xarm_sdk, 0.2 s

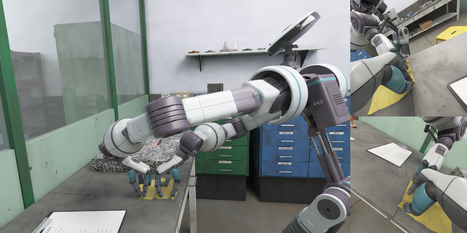R 325 562 861, -14 12 -98, 57 82 2, 16, tips 21 33 153, 22 85 155, 9 54 93. L 391 648 866, -13 -1 -99, 59 81 -9, 0, tips 23 -46 154, 26 -65 155, 9 -56 79. Camera -533 1104 1401, 80 -56 -19, -58 -81 -4
right.set_servo_cartesian([325.0, 561.7, 860.8, 179.0, -10.4, 145.5])
right.set_gripper_position(118)
right.move_thumb(21.4, 32.7, 152.9)
right.move_index(22.5, 85.0, 155.0)
right.move_middle(8.6, 54.2, 92.7)
left.set_servo_cartesian([390.7, 647.9, 865.8, -174.9, -5.7, 143.5])
left.set_gripper_position(0)
left.move_thumb(22.6, -46.2, 153.6)
left.move_index(26.2, -65.0, 155.4)
left.move_middle(8.7, -55.8, 78.8)

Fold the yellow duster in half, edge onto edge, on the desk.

right.set_servo_cartesian([325.9, 562.0, 853.7, 178.9, -10.3, 145.5])
right.set_gripper_position(140)
right.move_thumb(21.6, 30.2, 153.7)
right.move_index(22.5, 84.9, 154.7)
right.move_middle(8.3, 54.2, 92.5)
left.set_servo_cartesian([391.0, 648.7, 865.1, -174.9, -5.7, 143.5])
left.set_gripper_position(1)
left.move_thumb(22.4, -59.3, 149.6)
left.move_index(27.8, -50.7, 150.2)
left.move_middle(8.7, -56.0, 78.9)
